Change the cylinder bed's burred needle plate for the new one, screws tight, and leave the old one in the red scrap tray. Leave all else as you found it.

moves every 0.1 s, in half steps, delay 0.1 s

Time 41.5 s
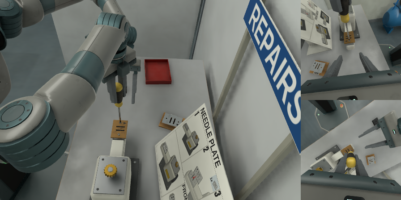C549 R480655394500600501567500574029e452587313 L481688416497574433400500505070e440623533

R498502499500478500500
R498502499500478500500
R498502499500480500500
R495502497501480498500
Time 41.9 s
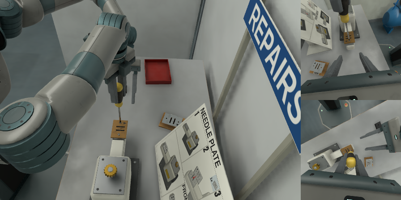C549 R480655394500600501558500582029e452588313 L481688416497574433400500505070e440623533

R495502497501480498500
R498502499500478500500
R497502498500478500500
R497502498500480500500
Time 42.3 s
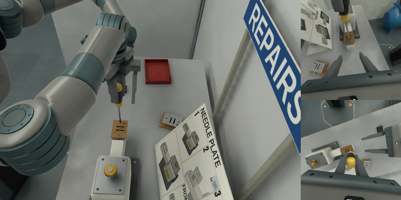C549 R480655394500600501547499588029e452588312 L481687416497574433400500505070e440623533

R496502502498480499500
R497502498500480500500
R497502498500478500500
R497500498500478500500
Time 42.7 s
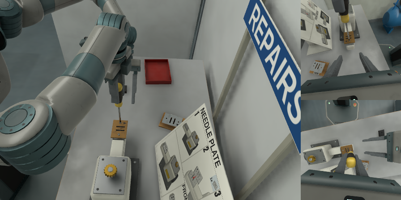C549 R480655394500600501538500593029e453589313 L481687416497574433400500505070e440623533

R497502498500480500500
R497500498500480500500
R498500499500480500500
R498500499500478500500
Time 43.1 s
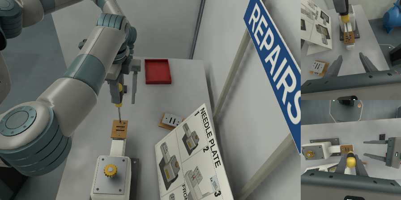C549 R480655394500600501525499597029e453589312 L481688416497574433400500505070e440623533

R498502499500480500500
R498502499500480500500
R498502499500480500500
R498502499500478500500
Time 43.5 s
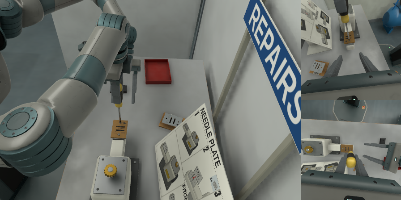C549 R480655394500600501513499599029e453590312 L481687416497574433400500505070e440622533

R496502502498480499500
R496500502498486499500
R498502499500490500500
R498502499500492500500
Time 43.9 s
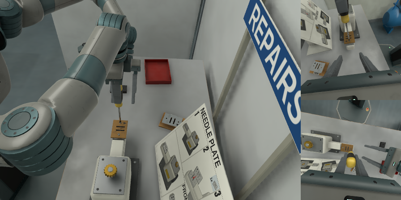C549 R480655394500600500502500600029e453590313 L481687416497574433400500505070e440623533

R496500495503492499500
R495502497501494498500
R498500499500494500500
R497502498500494500500
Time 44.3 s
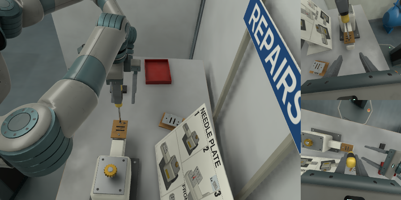C549 R480655394500600501497499600029e453591312 L481688416497574433400500505070e440623533

R497502498500492500500
R498502499500492500500
R497502498500492500500
R497500498500494500500
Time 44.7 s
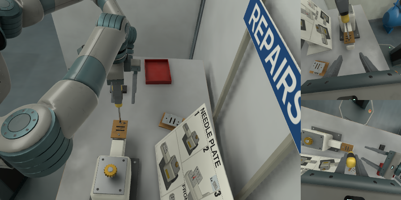C549 R480655394500600501493499600029e453591312 L481687416497574433400500505070e440623533

R497502498500492500500
R497502498500486500500
R497502498500482500500
R494502501498480499500
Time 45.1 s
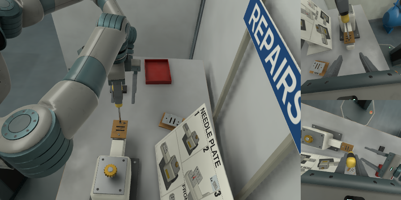C549 R480655393500600501488499599029e453591312 L481687416497574433400500505070e440623533

R497502498500480500500
R497502498500480500500
R497502498500480500500
R497502498500480500500
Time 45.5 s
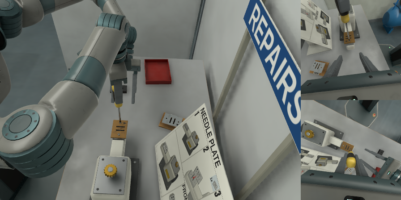C549 R480655394500600501476499597029e453592312 L481687416497574433400500505070e440623533

R497500498500480500500
R497502498500480500500
R497502498500480500500
R497502498500478500500
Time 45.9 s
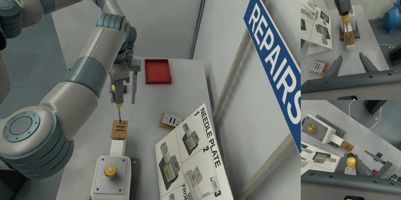C549 R480655393500600501465499594029e453592312 L481688416497574433400500505070e440623533

R500502500499478502500
R500500500499480502500
R497502498500480500500
R494502501498480499500
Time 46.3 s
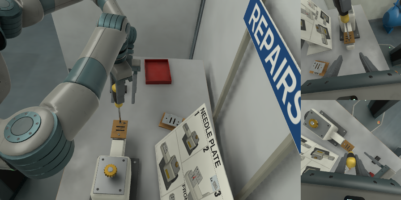C549 R480655393499600500453499588029e453593313 L481687416497574433400500505070e440623533

R498500499500480500500
R497500498500480500500
R497502498500480500500
R497502498500478500500
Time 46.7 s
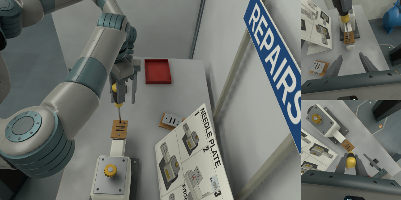C549 R480655394499600500443499582029e454593313 L481687416497574433400500505070e440623533

R497500498500478500500
R497500498500480500500
R497502498500480500500
R497502498500480500500
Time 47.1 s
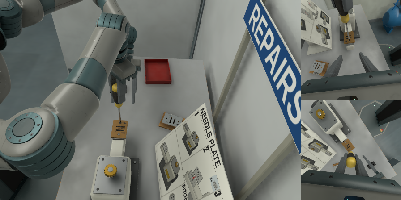C549 R480655393500600500433499574029e454594313 L481687416497574433400500505070e440623533

R497502498500478500500
R497502498500480500500
R497502498500480500500
R497502498500480500500
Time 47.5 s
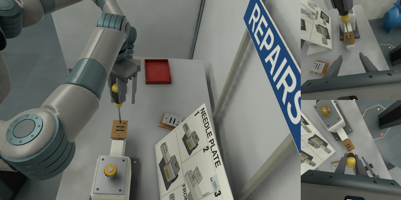C549 R480655393500600500425499566029e454594312 L481687416497574433400500505070e440622533

R497502498500478500500
R497502498500478500500
R494502501498480499500
R498502503497480501500
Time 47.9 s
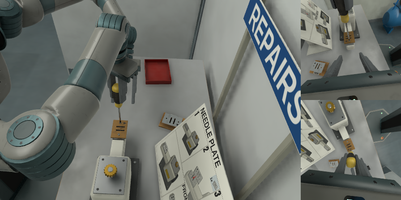C549 R480655393500600501417499556029e454595312 L481687416497574433400500505070e440623533

R500502500499480502500
R497502498500480500500
R498502496502480501500
R497502498500480500500
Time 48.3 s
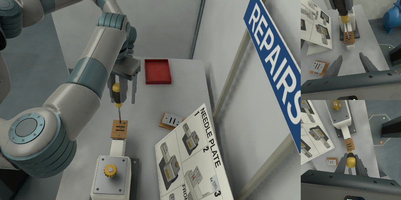C549 R480655394499600499412500547029e454595313 L481687416497574433400500505070e440623533

R497500498500480500500
R497500498500480500500
R497502498500478500500
R497502498500478500500
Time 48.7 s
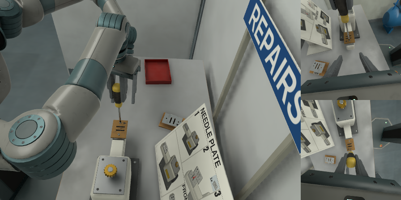C549 R480655394500600500406500535029e454595313 L481688416497574433400500505070e440623533

R497500498500480500500
R497500498500480500500
R497502498500480500500
R497502498500480500500
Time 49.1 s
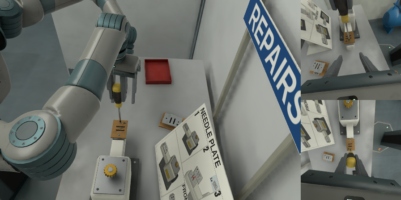C549 R480655393500600500403500523029e454596313 L481687416497574433400500505070e440623533

R497500498500480500500
R497500498500480500500
R500502500499478502500
R500502500499478502500
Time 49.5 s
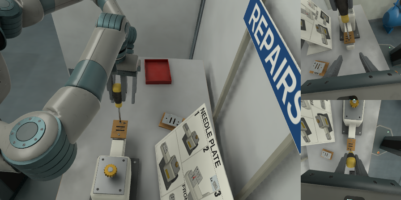C549 R480655393500600500401500512029e454596313 L481687416497574433400500505070e440623533

R497502498500480500500
R497500498500480500500
R497502498500480500500
R497502498500480500500
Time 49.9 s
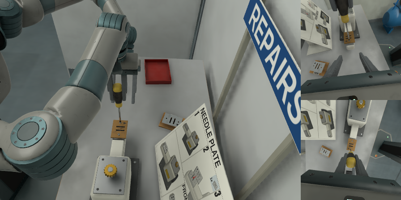C549 R480655393500600500400500499029e454597313 L481687416497574433400500505070e440623533

R497502498500480500500
R497502498500480500500
R497502498500478500500
R497502498500478500500
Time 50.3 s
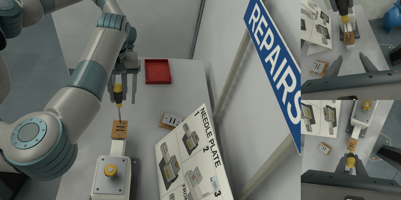C549 R480655393500600500401500487029e454597313 L481687416497574433400500505070e440623533

R497502498500480500500
R497502498500480500500
R497502498500480500500
R497502498500480500500
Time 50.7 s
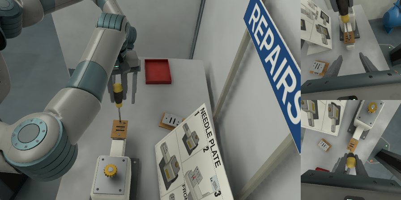C549 R480655393500600500403500474029e454597313 L481687416497574433400500505070e440623533

R497502498500480500500
R496502499498480499500
R498502503497478501500
R500502500499478502500
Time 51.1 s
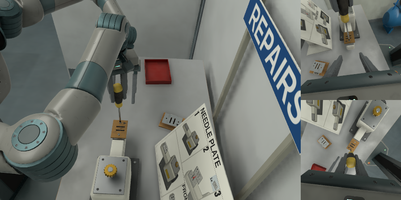C549 R480655393500600500407500463029e454598313 L481687416497574433400500505070e440623533

R497500498500480500500
R497502498500480500500
R497502498500480500500
R497500498500480500500
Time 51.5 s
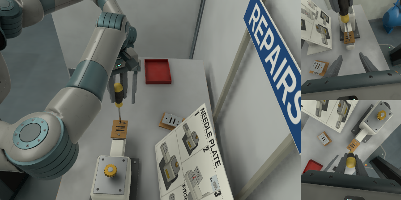C549 R480655394500600499412500452029e454598314 L481688416497574433400500505070e440623533

R497500498500480500500
R497502498500480500500
R497502498500480500500
R497502498500480500500
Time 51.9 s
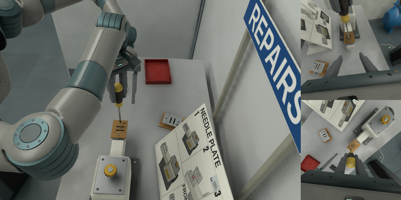C549 R480655394500600499419500441029e454598314 L481688416497574433400500505070e440623533

R497500498500480500500
R497500498500478500500
R497500498500478500500
R497502498500480500500
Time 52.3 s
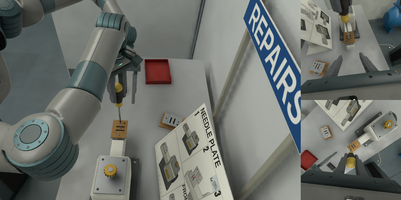C549 R480655394500600499426500433029e454598313 L481687416497574433400500505070e440623533

R498502499499484502500
hold
hold
R497502498500498500500
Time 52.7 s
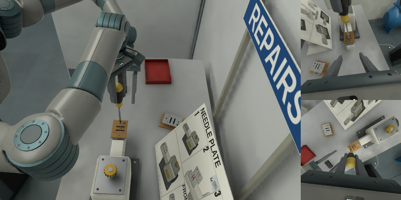C549 R480655394500600499434500425029e454599314 L481687416497574433400500505070e440622533

hold
hold
R498498499
R498496499
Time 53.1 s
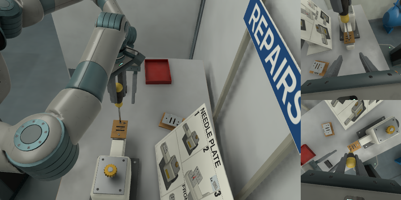C549 R480655394500600499435500424029e454599314 L481687416497574433400500505070e440623533

R498492499
R498490499
R498488499
hold
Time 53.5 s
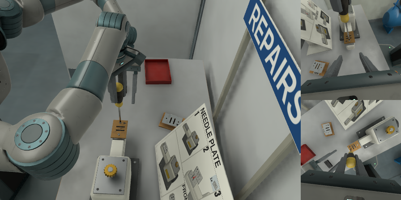C549 R480654394500600499435499424029e454598314 L481688416497574433400500505070e440623533

hold
hold
R497498498500506500500
R496498499500536500500
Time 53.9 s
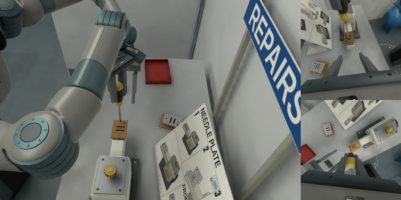C549 R480654394500600499434499425029e454598314 L481687416497574433400500505070e440622533

R497498498500572500500
R494498498501596498500
R496498499501606498500
R495496497503608499500
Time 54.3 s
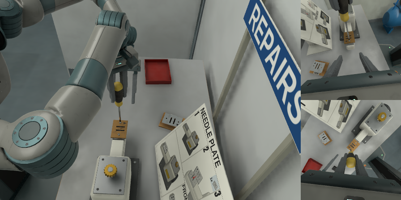C549 R480654394500600499410500457029e454597314 L481687416497574433400500505070e440622533

R498496496502608501500
R499498497502608501500
R498498499500608500500
R498498499500610500500
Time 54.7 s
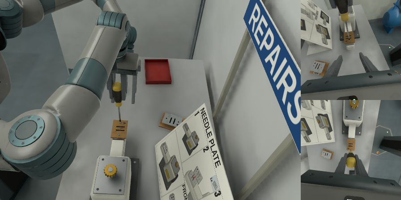C549 R480654393499600500402499520029e454595313 L481687416497574433400500505070e440622533

R497496498500610500500
R496498499500610500500
R497498501500610500500
R498498499500608500500
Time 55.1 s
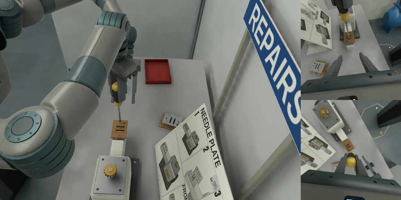C549 R480654393499600500435499576029e453593313 L481687416497574433400500505070e440622533

R498496499500608500500
R498498499500610500500
R497498498500604500500
R498498496500574500500
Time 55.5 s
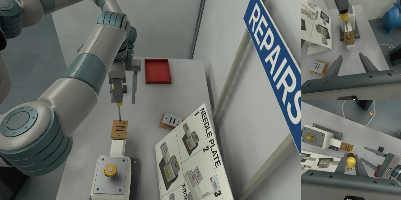C549 R480654394499600501494499600029e453590313 L481688416497574433400500505070e440622533

hold
hold
hold
hold
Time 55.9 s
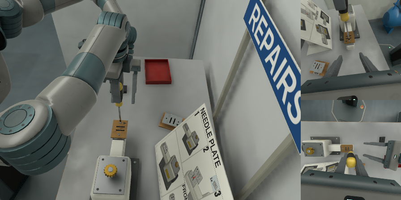C549 R480654393500600501519499598029e452588312 L481688416497574433400500505070e440622533

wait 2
R497502501
R497504501
hold
R497504498
R497504498
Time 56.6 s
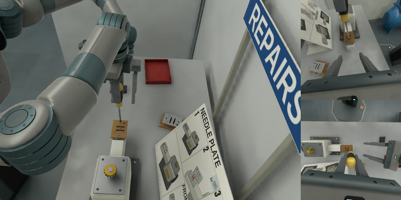C549 R480654394499600501518499598029e453589313 L481688416497574433400500505070e440622533

R497506498
R498504499
hold
hold
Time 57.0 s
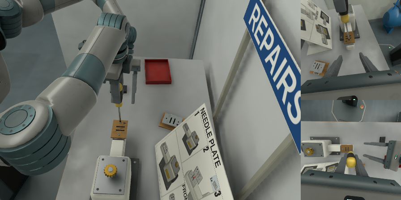C549 R480655394499600501518499598029e453589313 L481687416497574433400500505070e440622533

R498502499
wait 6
R497496498
R497494498
R497492498
R497490498
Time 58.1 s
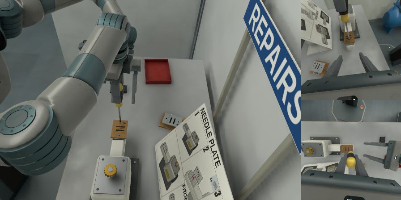C549 R480654394499600501518499598029e453589312 L481688416497574433400500505070e440623533

hold
R496494499
hold
hold
R498498499500518500500
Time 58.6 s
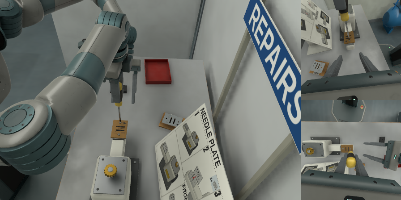C549 R480653394500600501518499598029e452588312 L481687416497574433400500505070e440622533

R498498499500550500500
R498498499500578500500
R497498498500592500500
R497496498500578500500
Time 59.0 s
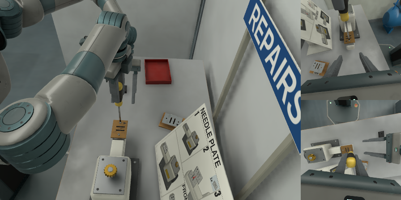C549 R480654394499600501541499591029e452587313 L481687416497574433400500505070e440622533

R498496499500548500500
hold
hold
hold
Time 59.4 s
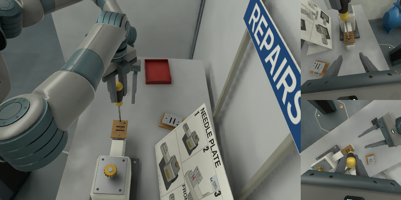C549 R480653394500600501570500572029e452585313 L481687416497574433400500505070e440622533

R497498498
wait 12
R498498499
R498500499
R498502499
R493504500499502497500
R493504500
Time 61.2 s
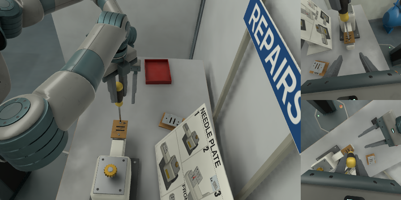C549 R480654394500600501570500572029e452585313 L481688416497574433400500505070e440622533

R494504498
R498504499500500500500
R498504499
R498506499
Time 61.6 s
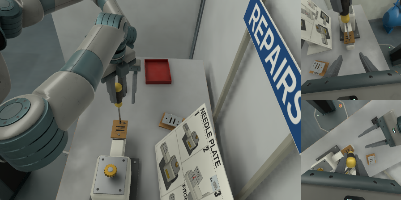C549 R480655394501600500570499571029e452585313 L481687416497574433400500505070e440622533

R498504499
hold
hold
R498502499
hold
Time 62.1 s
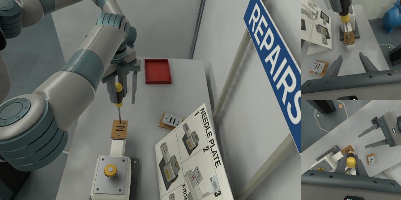C549 R480655394500600500570500571029e452586313 L481688416497574433400500505070e440623533

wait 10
R498500499
R498498499
R497498498501498498500
R497498498501492498500
R498498499500488500500
R498498499500486500500
R498498499500486500500
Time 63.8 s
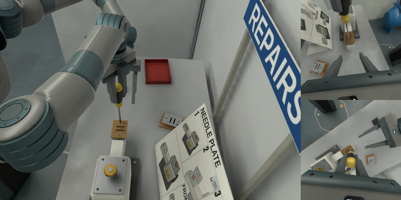C549 R480655394500600501568499574029e452586313 L481687416497574433400500505070e440623533

R497498498501486498500
R497498498501486498500
R497498498501486498500
R498500499500486500500
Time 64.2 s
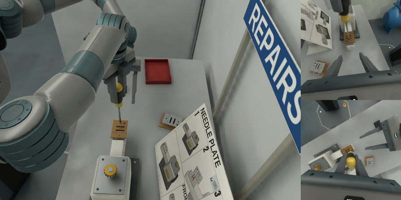C549 R480655394500600501561499579029e452586312 L481687416497574433400500505070e440622533

R498500499500484500500
R498500499500484500500
R498498499500486500500
R498498499500486500500
